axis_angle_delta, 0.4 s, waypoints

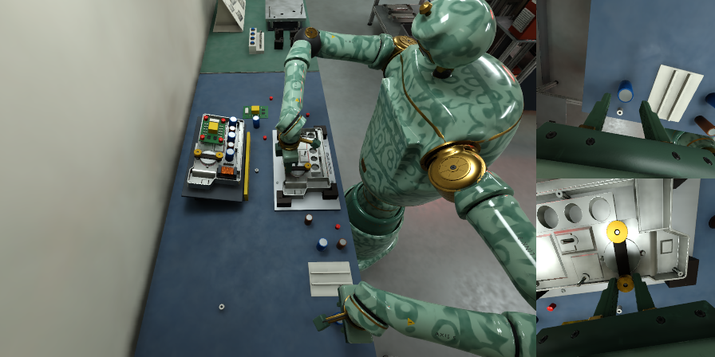R 442 24 85, -1 0 -100, -9 100 0, 25. L 321 504 88, 0 0 -100, 1 -100 0, 47. Base. Camera 504 557 819, 1 -55 -84, -100 0 -1

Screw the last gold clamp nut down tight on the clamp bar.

right position: 0.0 -0.1 0.0; rotation: -0.01 0.00 -1.00 51.5; gripper: 1.6
left position: 0.0 0.0 0.0; rotation: 0.70 -0.70 -0.14 0.3
base: 0.0 0.0 0.0
